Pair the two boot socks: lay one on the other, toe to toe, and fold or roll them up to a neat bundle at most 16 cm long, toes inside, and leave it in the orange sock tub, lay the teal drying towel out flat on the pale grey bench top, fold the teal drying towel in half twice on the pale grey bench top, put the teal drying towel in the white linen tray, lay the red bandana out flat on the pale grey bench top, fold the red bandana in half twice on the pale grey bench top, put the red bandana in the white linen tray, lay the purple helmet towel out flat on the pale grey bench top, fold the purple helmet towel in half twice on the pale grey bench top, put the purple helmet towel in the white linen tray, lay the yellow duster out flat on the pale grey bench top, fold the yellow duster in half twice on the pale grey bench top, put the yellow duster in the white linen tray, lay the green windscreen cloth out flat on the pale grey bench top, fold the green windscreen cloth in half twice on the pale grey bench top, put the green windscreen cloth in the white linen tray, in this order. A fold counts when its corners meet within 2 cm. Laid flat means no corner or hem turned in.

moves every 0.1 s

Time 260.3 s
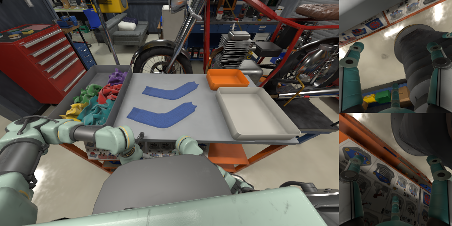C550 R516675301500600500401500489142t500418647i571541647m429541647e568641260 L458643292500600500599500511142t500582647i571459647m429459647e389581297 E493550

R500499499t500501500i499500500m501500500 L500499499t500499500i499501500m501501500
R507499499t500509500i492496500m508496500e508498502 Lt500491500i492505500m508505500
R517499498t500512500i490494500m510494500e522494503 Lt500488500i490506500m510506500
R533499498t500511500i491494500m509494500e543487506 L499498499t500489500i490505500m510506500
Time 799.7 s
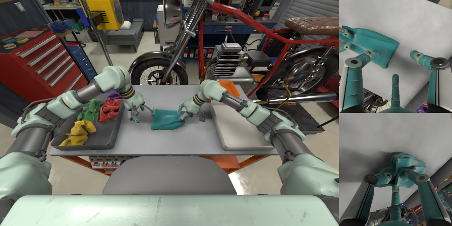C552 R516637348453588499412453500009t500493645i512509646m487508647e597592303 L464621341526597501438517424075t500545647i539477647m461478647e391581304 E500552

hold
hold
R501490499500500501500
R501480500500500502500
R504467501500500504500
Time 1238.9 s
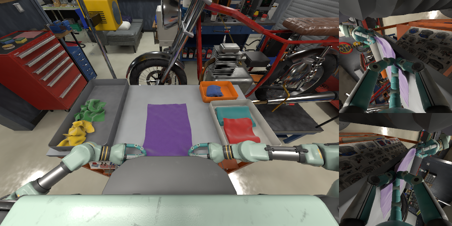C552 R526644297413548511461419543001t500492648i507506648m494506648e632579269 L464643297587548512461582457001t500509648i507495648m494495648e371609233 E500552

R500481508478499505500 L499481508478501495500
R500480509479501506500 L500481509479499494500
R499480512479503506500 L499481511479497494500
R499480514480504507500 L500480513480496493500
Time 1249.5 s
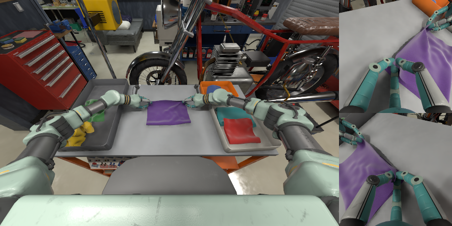C552 R525646385428558538569564533000t500491648i506505647m497506647e599583306 L463646384571558539570437466000t500509648i506495648m496494647e392592299 E500552

hold
L500498499499500500500
hold
hold
hold
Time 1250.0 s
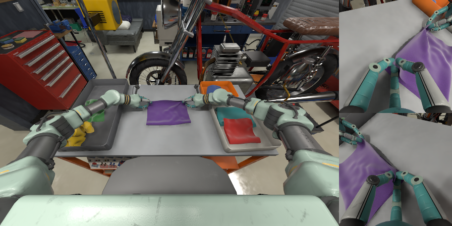C552 R525646385428558538569564533000t500491648i506505647m497506647e599583306 L463646384571558539570437467000t500509648i506495648m496494647e392592300 E500552

hold
hold
hold
hold
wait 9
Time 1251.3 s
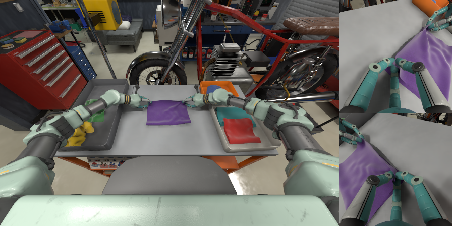C552 R525646385428558538569564533000t500491648i506505647m497506647e599583306 L463646385571558539570437467000t500509648i506495648m496494647e393592300 E500552

hold
hold
hold
hold
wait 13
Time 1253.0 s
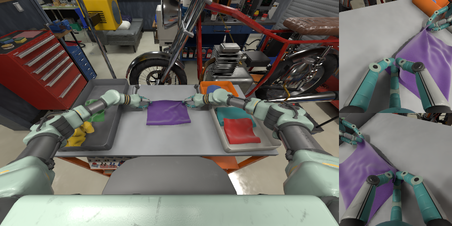C552 R525646385428558538569564533000t500491648i506505647m497506647e599583306 L463646385571558539570437467000t500509648i506495648m496494647e393592300 E500552

hold
hold
hold
hold
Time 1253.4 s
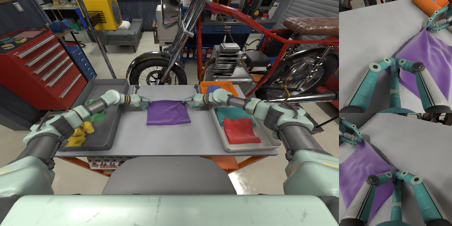C552 R525646385428558538569564533000t500491648i506505647m497506647e599583306 L463646385571558539570437467000t500509648i506495648m496494647e393592300 E500552

hold
hold
hold
hold
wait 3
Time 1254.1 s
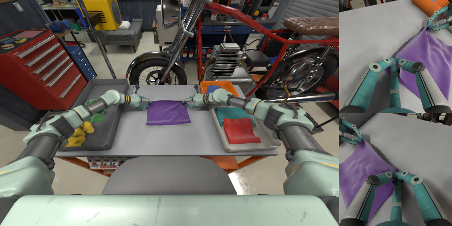C552 R525646385428558538569564533000t500491648i506505647m497506647e599583306 L463646385571558539570437467000t500509648i506495648m496494647e393592300 E500552

hold
hold
hold
hold
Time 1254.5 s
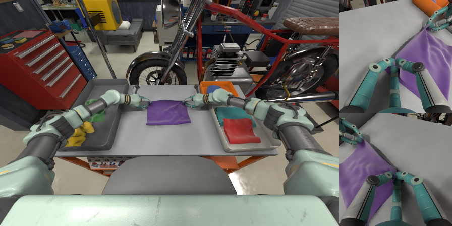C552 R525646385428558538569564533000t500491648i506505647m497506647e599583306 L463646385571558539570437467000t500509648i506495648m496494647e393592300 E500552

hold
hold
hold
hold
hold
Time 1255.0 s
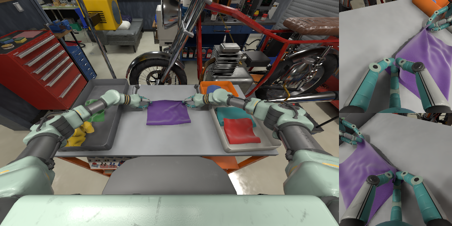C552 R525646385428558538569564533000t500491648i506505647m497506647e599583306 L463646385571558539570437467000t500509648i506495648m496494647e393592300 E500552

hold
hold
hold
hold
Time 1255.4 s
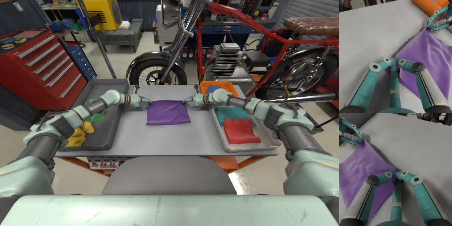C552 R525646385428558538569564533000t500491648i506505647m497506647e599583306 L463646385571558539570437467000t500509648i506495648m496494647e393592300 E500552

hold
hold
hold
hold
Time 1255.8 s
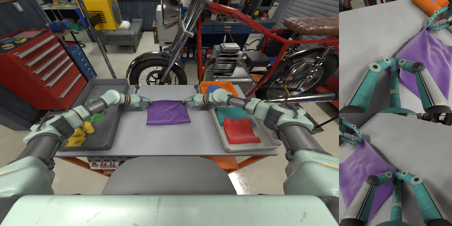C552 R525646385428558538569564533000t500491648i506505647m497506647e599583306 L463646385571558539570437467000t500509648i506495648m496494647e393592300 E500552

hold
hold
hold
hold
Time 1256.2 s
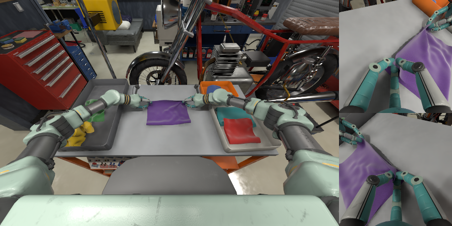C552 R525646385428558538569564533000t500491648i506505647m497506647e599583306 L463646385571558539570437467000t500509648i506495648m496494647e393592300 E500552

hold
hold
hold
hold
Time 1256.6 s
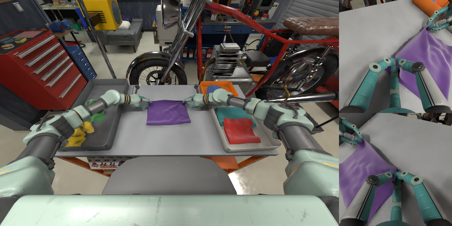C552 R525646385428558538569564533000t500491648i506505647m497506647e599583306 L463646385571558539570437467000t500509648i506495648m496494647e393592300 E500552

hold
hold
hold
hold
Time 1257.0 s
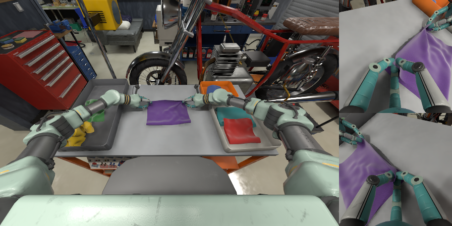C552 R525646385428558538569564533000t500491648i506505647m497506647e599583306 L463646385571558539570437467000t500509648i506495648m496494647e393592300 E500552

hold
hold
hold
hold
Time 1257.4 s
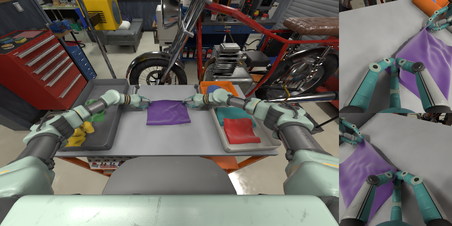C552 R525646385428558538569564533000t500491648i506505647m497506647e599583306 L463646385571558539570437467000t500509648i506495648m496494647e393592300 E500552

hold
hold
hold
hold
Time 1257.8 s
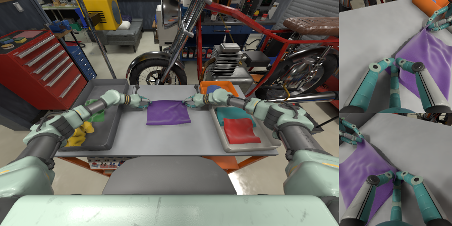C552 R525646385428558538569564533000t500491648i506505647m497506647e599583306 L463646385571558539570437467000t500509648i506495648m496494647e393592300 E500552

hold
hold
hold
hold
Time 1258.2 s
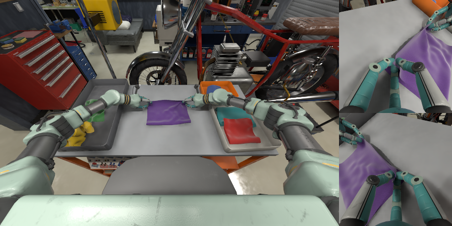C552 R525646385428558538569564533000t500491648i505505647m497506647e599583306 L463646385571558539570437467000t500509648i506495648m496494647e392592300 E500552

hold
hold
hold
hold
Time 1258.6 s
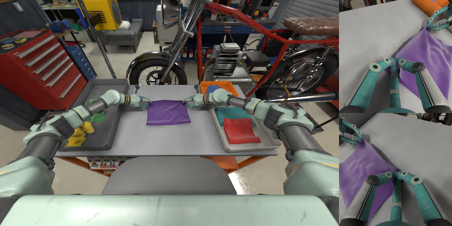C552 R525646385428558538569564533000t500491648i505505647m497506647e599583306 L463646385571558539570437467000t500509648i506495648m496494647e392592300 E500552

hold
hold
hold
hold
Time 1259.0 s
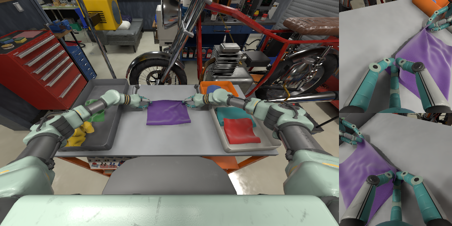C552 R525646385428558538569564533000t500491648i505505647m497506647e599583306 L463646385571558539570437467000t500509648i506495648m496494647e392592300 E500552

hold
hold
hold
hold
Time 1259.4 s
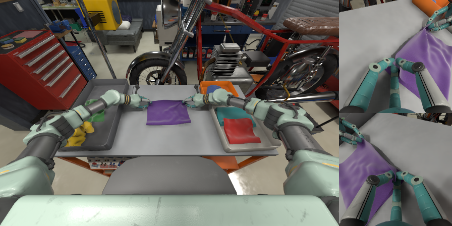C552 R525646385428558538569564533000t500491648i505505647m497506647e599583306 L463646385571558539570437467000t500509648i506495648m496494647e392592300 E500552

hold
hold
hold
hold
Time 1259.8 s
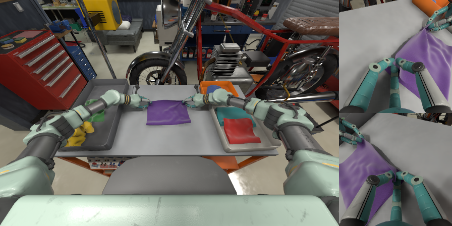C552 R525646385428558538569564533000t500491648i505505647m497506647e599583306 L463646385571558539570437467000t500509648i506495648m496494647e392592300 E500552

hold
hold
hold
hold
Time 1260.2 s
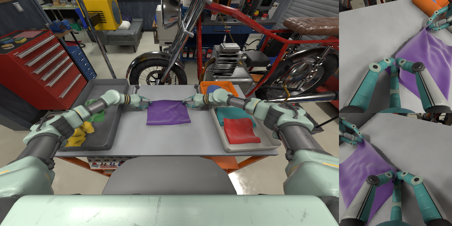C552 R525646385428558538569564533000t500491648i505505647m497506647e599583306 L463646385571558539570437467000t500509648i506495648m496494647e392592300 E500552

hold
hold
hold
hold
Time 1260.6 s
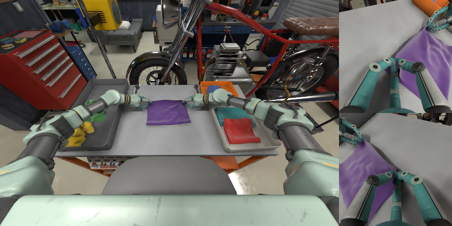C552 R525646385428558538569564533000t500491648i506505647m497506647e599583306 L463646385571558539570437467000t500509648i506495648m496494647e392592300 E500552

hold
hold
hold
hold
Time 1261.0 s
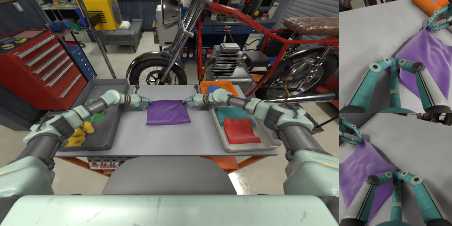C552 R525646385428558538569564533000t500491648i506505647m497506647e599583306 L463646385571558539570437467000t500509648i506495648m496494647e392592300 E500552

hold
hold
R500493495502498500500 L500493496502501500500
R501487490505497501500 L501487493505503499500
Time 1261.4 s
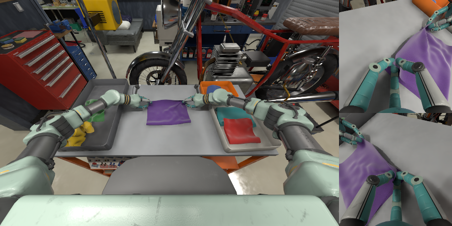C552 R525645385428558538569564534000t500491648i506505647m497506647e599583306 L463646384572558539570437466000t500509648i506495648m496494647e392592300 E500552

R500478485508495502500 L501478488508505498500
R500472480510493503500 L501472484510507497500
R499469477511492503500 L501468480511508497500
R500468475512491503500 L501468478512509497500
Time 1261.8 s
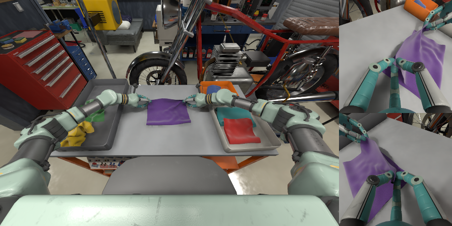C552 R525638380424553539565561544000t500491648i506505647m497506647e605582302 L463639380575553539566439456000t500509648i506495648m496494647e387591296 E500552

R500468474512492504500 L501468476512508496500
R501468473512492504500 L501469475512508496500
R501469472511493504500 L500469474512508496500
R501469472511492504500 L500469473512508497500
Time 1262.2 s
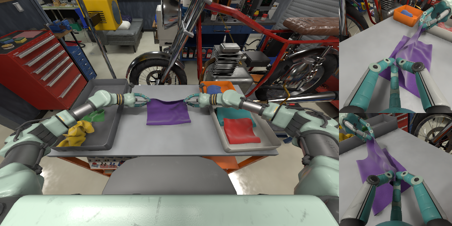C552 R525628372419544538559557558000t500491648i505505647m497506647e613581295 L463629373581544539559443442000t500509648i506495648m496494647e381591289 E500552

R501470472511492504500 L500469472512508497500
R501471472512492504500 L499470471512508496500
R501473474514491505500 L499472472514509495500
R501477477515490505500 L499477475515510495500
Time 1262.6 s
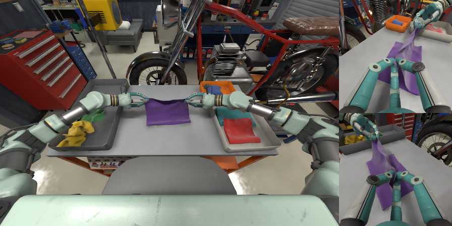C552 R525620364415537537552552568000t500491648i505505647m497506647e619582288 L463620366585537537552449432000t500509648i506495648m496494647e376591283 E500552

R501489486509494503500 L500489486509506497500
R501503497502499501500 L500503498501501499500
R501517507495504499500 L501517509495496501500
R500526513492506498500 L501525516492494502500
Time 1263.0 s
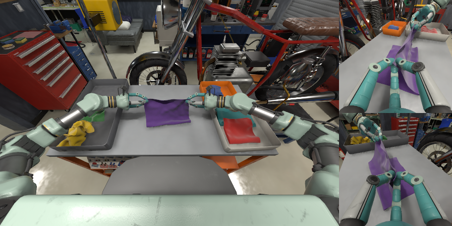C552 R525618361412532535547547575000t500491649i505505647m497506647e619586286 L463618362588532536547453425000t500509648i506495648m496494647e375593281 E500552

R500531515491506497500 L500529520491493503500
R500531515490507497500e486501516 L500530521490493503500
R500530517488508496500 L500530522488492504500
R500527519486510496500 L501530523486490504500
